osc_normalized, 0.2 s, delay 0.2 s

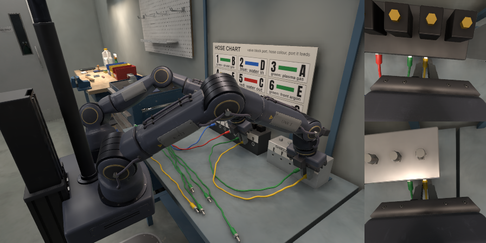R 640 -425 59, 32 1 -95, 1 -100 -1, 12. L 639 -115 58, 33 1 -94, 0 -100 -1, 12. Base. Camera -24 -769 575, 43 81 -41, 87 -49 -7

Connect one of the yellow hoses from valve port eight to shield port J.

[-0.030, -0.002, -0.001, 0.000, 0.000, 0.000, 1.00, -0.025, -0.006, -0.007, 0.000, 0.000, 0.000, 1.00, 0.006, -0.001, 0.002]
